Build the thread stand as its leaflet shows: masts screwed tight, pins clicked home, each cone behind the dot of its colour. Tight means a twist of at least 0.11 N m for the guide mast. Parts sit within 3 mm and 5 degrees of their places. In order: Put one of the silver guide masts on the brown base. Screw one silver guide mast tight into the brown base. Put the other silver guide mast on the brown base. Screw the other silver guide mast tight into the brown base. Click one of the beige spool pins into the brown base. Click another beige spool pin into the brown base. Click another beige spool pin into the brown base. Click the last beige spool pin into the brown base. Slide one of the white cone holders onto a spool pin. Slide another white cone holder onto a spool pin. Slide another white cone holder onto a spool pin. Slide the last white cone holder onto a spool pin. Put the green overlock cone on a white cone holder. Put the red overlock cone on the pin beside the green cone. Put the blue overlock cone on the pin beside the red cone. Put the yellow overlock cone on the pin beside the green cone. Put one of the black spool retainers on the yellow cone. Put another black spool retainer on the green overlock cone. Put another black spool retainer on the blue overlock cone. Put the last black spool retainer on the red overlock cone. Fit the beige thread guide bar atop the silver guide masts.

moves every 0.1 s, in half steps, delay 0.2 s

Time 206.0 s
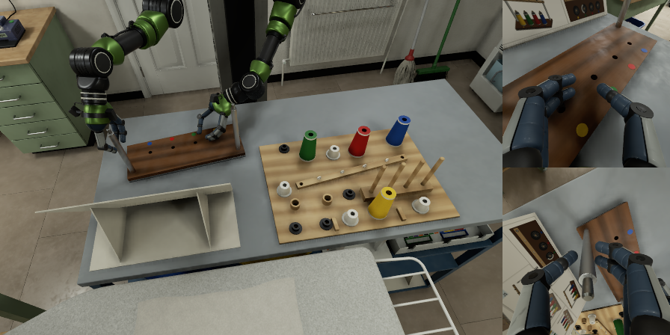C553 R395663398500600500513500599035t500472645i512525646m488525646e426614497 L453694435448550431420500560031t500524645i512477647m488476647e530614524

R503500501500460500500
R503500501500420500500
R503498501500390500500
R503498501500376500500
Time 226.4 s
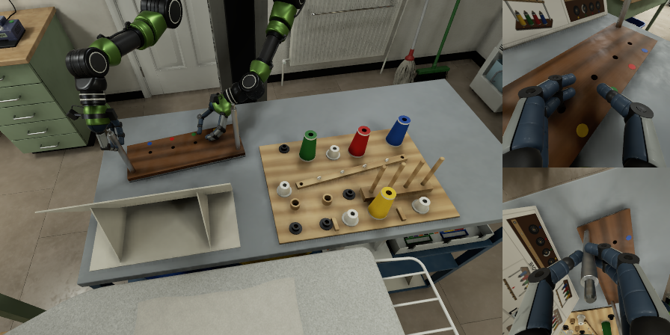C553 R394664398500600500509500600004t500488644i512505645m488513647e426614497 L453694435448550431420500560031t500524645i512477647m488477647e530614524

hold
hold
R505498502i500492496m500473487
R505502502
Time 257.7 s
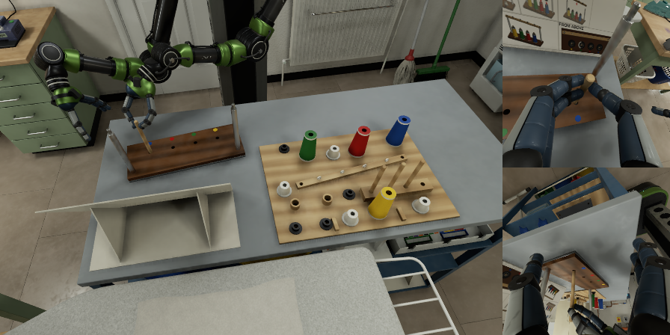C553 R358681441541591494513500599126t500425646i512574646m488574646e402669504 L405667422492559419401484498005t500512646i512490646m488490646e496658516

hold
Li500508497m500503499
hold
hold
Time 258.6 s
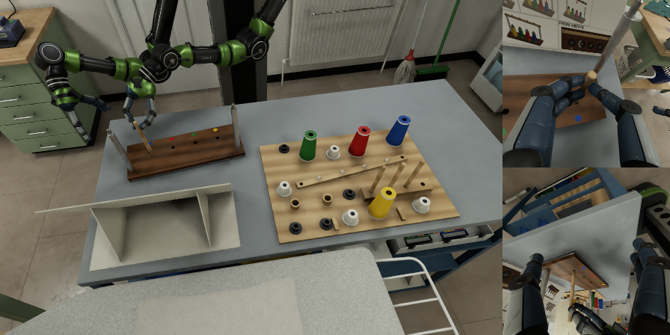C553 R358681441541591494513500599126t500425646i512574646m488574646e402669504 L405667422492559419401484498003t500511646i512490646m488492645e496658516

L495498504
hold
Lt500498499i500503499m500498501
hold
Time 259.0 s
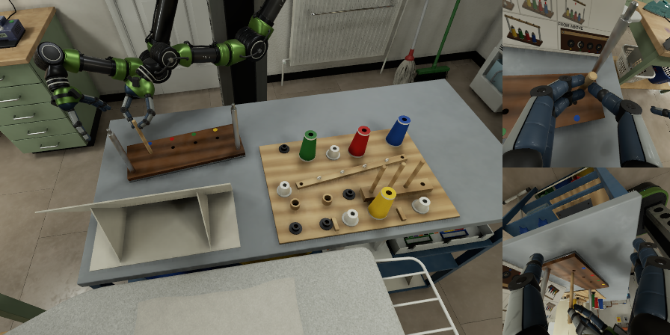C553 R358681441541591494513500599126t500425646i512574646m488574646e402669504 L404667422492559419401484498003t500511645i512490646m488491645e495657516

hold
L507498506505500511500
L511498506508500518500
L511498506508500518500
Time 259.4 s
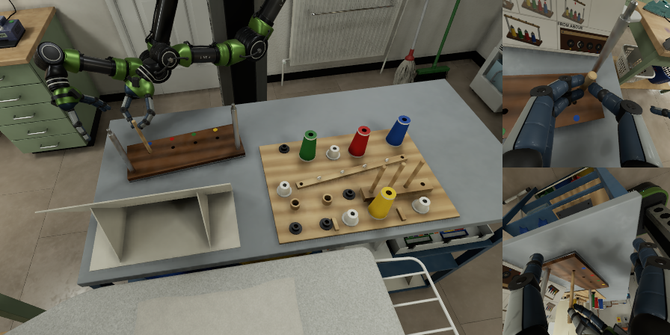C553 R358681441541591494513500599126t500425646i512574646m488574646e402669504 L404667422491559420401483498005t500511645i512489646m488490646e495657516

L508498503503500512500
hold
hold
hold
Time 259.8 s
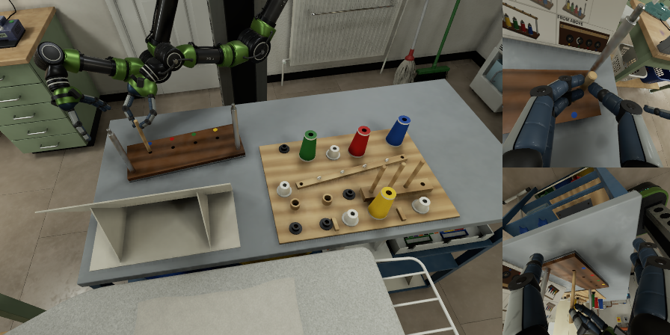C553 R358681441541591494513500599126t500425646i512574646m488574646e402669504 L405667423486561422403475497005t500511645i512489646m488490646e498659516

L504500500
L505500498
L505500498
L504500498
L503502501
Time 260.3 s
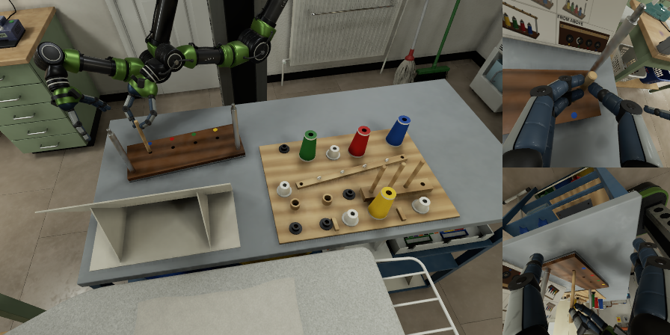C553 R358681441541591494513500599126t500425646i512574646m488574646e402669504 L405667422486561422403475497005t500511645i512489646m488490646e498659516

L502504504
hold
L502502504
L501500502
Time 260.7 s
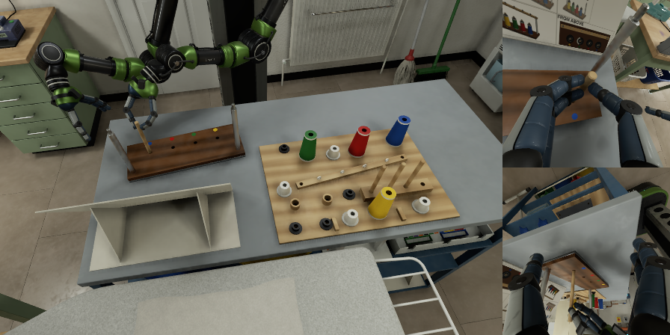C553 R358681441541591494513500599126t500425646i512574646m488574646e402669504 L406668422486561422403475497005t500511645i512489646m488490646e498659516

L501500502
hold
hold
L500500504
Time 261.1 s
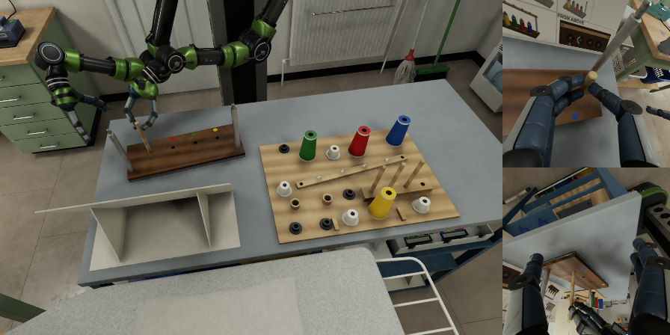C553 R358681441541591494513500599126t500425646i512574646m488574646e402669504 L405669422486561422403475497004t500511645i512489646m488490646e498659516

L499502507
L499504507
L498506505
L500508504
L501506502t500497499
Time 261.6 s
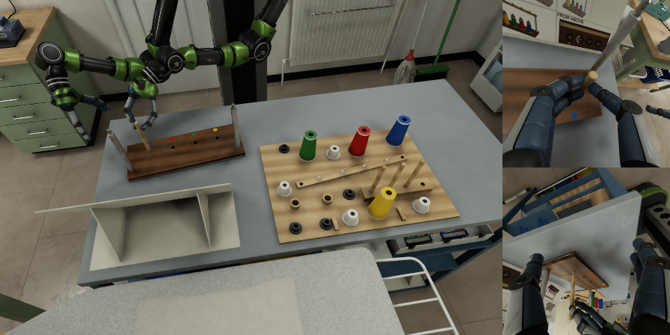C553 R358681441541591494513500599126t500425646i512574646m488574646e402669504 L405670423486561422403475497002t500510645i512491645m488490646e498660516

L502506504t500497499i500501500m500501500
L503506503t500498501i500502501m500503501
Lt500498502
Lt500498501i500503501m500504500
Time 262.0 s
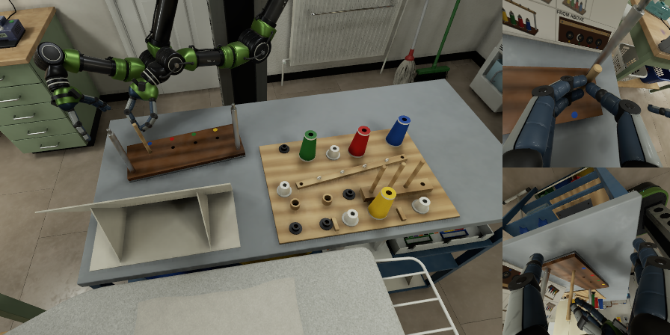C553 R358681441541591494513500599126t500425646i512574646m488574646e402669504 L405671423486561422403475497000t500507645i512493646m488491646e498660517

Lt500501500i500500501m500501500
Lt500496498i500503499m500504499
L501498502t500493497i500505498m500506498
Li500506498
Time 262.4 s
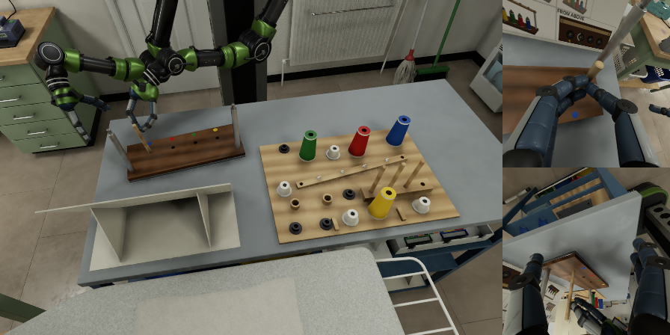C553 R358681441541591494513500599126t500425646i512574646m488574646e402669504 L405671423486561422403475497000t500506645i512494647m488494646e499660517

L502496508i500505498
L505496520t500495498
R505496502t500502501i500497501m500498501 L509494533t500496498i500504498
R512496497500498504500t500506502i500494502m500494502 L514494546499502498500t500495498
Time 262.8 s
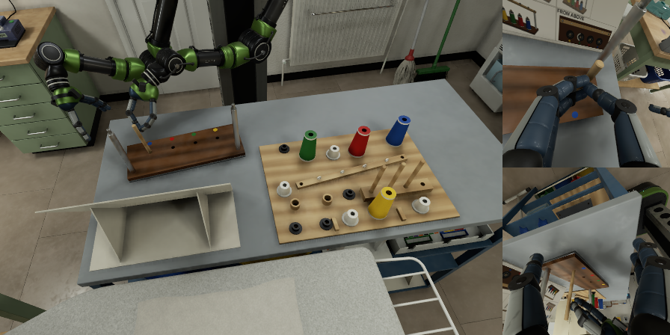C553 R358681441541591494513500599126t500425646i512574646m488574646e402669504 L405671424486561422403475497000t500504644i512496646m488496646e499660517

R523496492500496509500t500504499i500494500m500495500 L522494549497506493500t500496498i500503498m500503498
R531496486500494513500t500503499 L535490548496512486500t500501500i500499500m500499500
R539494480501492517500t500509498i500491499m500491499 L548490542494516483500t500509501i500492501m500493501
R546492477500492520500t500504501i500497501m500497501 L558486535493520479500t500512501i500489501m500490501
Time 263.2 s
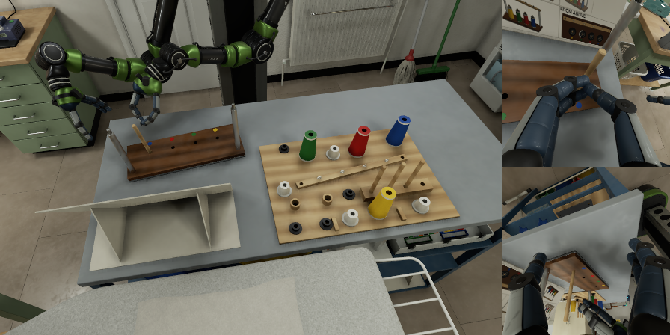C553 R361681439538592495511501599121t500430646i512568647m488568647e404670503 L408670431486560421402478501000t500504644i512495646m488495646e502664521

R554492473501490522500t500513503i500490502m500490502 L562488531492522477500i500492501
R556492472499490522500t500504500i500496500m500495500 L564486530492522477500t500509500i500491500m500491500
R557492472500488524500t500508499i500491499m500492499 L566488529493522479500t500506500
R557492472500488524500t500505498i500492499m500493499 L569486526494522481500t500507500i500493500m500493500
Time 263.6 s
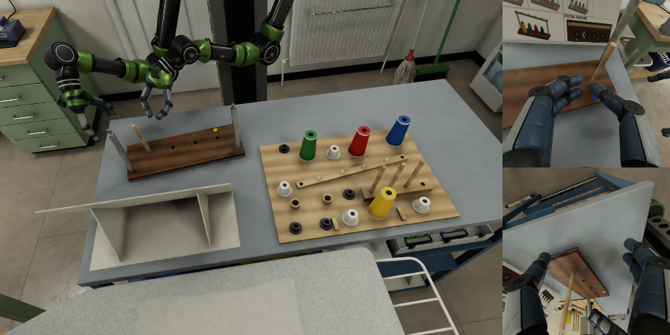C553 R368680435527596497505501600101t500441648i512559648m488560648e410672503 L417668436484559421401490513013t500516645i512485647m488485647e510669525

R557494472500488524500t500508499i500490499m500491499 L572484522494522487500t500506500i500493500m500493500
R557494470500490524500t500510499i500489499m500490499 L575484521497524493500t500506500i500494500m500494500
R555494471499490522500t500511500i500489500m500489500 L579484519498524496500t500506500i500493500m500493500
R556494472501490522500t500512500i500488500m500488500 L581484518499524498500
